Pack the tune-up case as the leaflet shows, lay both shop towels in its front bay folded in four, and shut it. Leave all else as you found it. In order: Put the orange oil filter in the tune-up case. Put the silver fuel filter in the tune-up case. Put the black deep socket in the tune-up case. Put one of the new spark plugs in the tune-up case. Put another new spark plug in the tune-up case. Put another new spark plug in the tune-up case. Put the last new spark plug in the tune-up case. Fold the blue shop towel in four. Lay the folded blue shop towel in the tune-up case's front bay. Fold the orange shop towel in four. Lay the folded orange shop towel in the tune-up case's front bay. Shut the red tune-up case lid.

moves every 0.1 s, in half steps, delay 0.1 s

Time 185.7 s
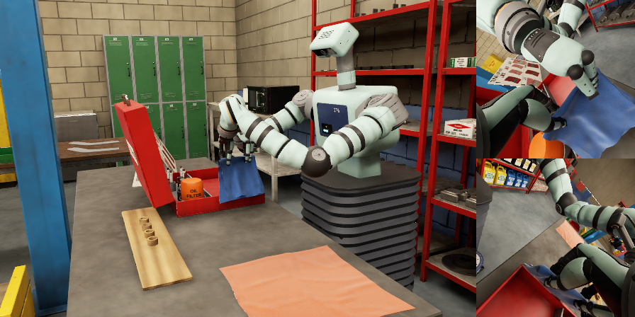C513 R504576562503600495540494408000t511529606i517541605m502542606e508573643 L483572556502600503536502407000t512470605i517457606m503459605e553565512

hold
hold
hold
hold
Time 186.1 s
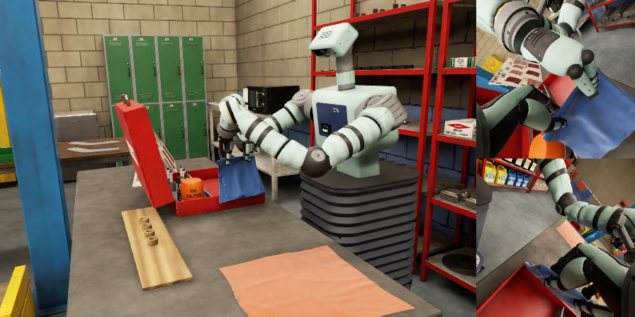C513 R505576562502600496540495408000t511529606i517541605m502542606e507573644 L483572555501600504536503407000t512470605i517457606m503459605e553565514

hold
hold
hold
hold
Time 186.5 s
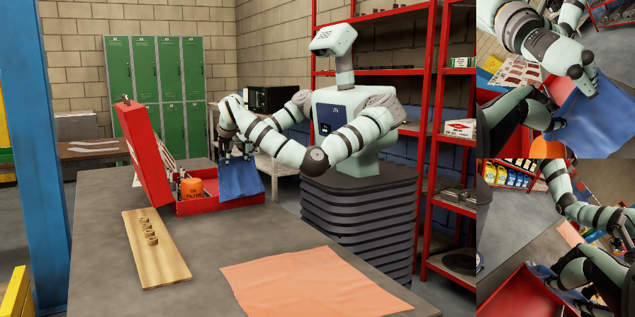C513 R504576563502600495540495408000t511529606i517541605m502542606e507573644 L483572557502600504536503407000t512470605i517457606m503459605e552565514

hold
hold
R498504508498500499500 L498504508498500499500
R494510515 L494510515
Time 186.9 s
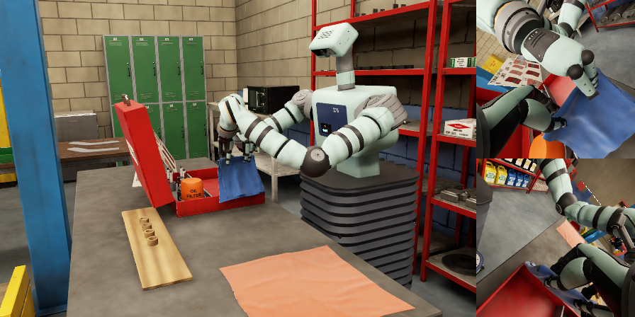C513 R504576562502600495540495408000t511529606i517541605m502542606e507573644 L483572556502600504536503407000t512470605i517457606m503459605e552565514

R492514521496500499500 L493514519496500499500
R490518522494498498500 L490518520494500498500
R490518520494498498500 L490520520494500498500
R491518518494500498500 L493518519494500498500
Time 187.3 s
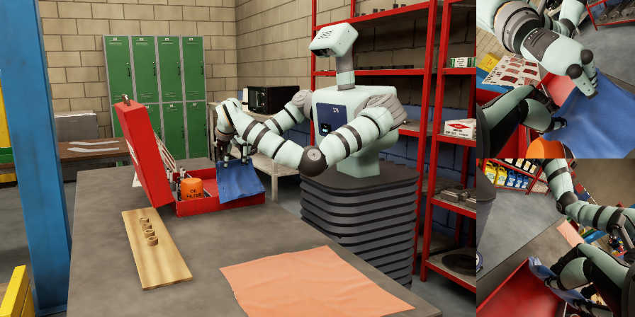C513 R502579566503600492540492409000t511529606i517541605m502542606e509577648 L481576560503600501536500407000t512470605i517457606m503459605e551565518

R493520519494500498500 L493520519494500498500
R493522519495500496500 L491522518494500498500
R493522519495500496500 L491522516492498498500
R493522517492500498500e523528508 L493520517492500498500
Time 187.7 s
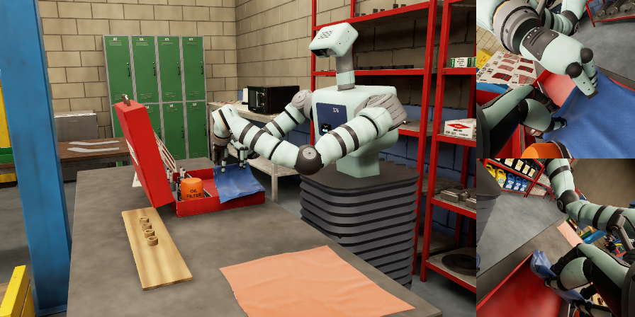C513 R500584570505599488540487409000t511529606i517541605m502542606e513582653 L478581564505600497536495407000t512470605i517458606m503459605e549565522

R495522517492500498500e525528507 L495520517494500498500e491488510
R495522517494500498500e522524510 L495520517494500498500
R495522517494500498500 L496520515492500498500
R495520517494500498500 L496520515492500498500
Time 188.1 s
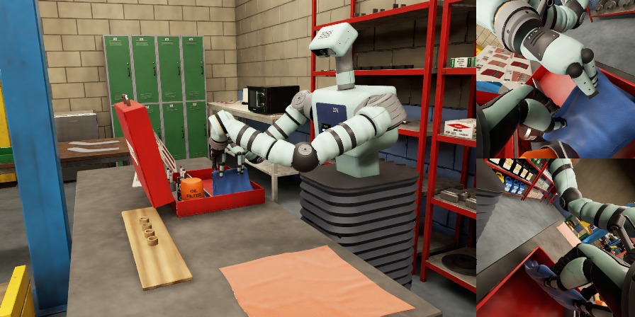C513 R498590574507598482540481410000t511529606i517541605m502542606e518588655 L476587568507599491536489407000t512470605i517458606m503459605e547563525

R495520517494500498500 L495520517494500498500
R498520516495500496500 L496518515494500498500
R498518516495502496500 L496516515494500498500
R498518516494502498500 L496516515494500500500
